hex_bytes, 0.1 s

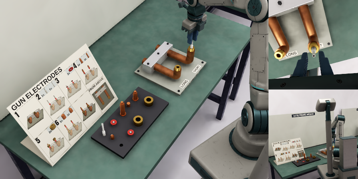R 237 980 1169, 1 100 -1, 75 0 66, 24. Camera 1979, -2 75 66, 100 3 0

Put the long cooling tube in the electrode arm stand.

7F075376F800800800C91
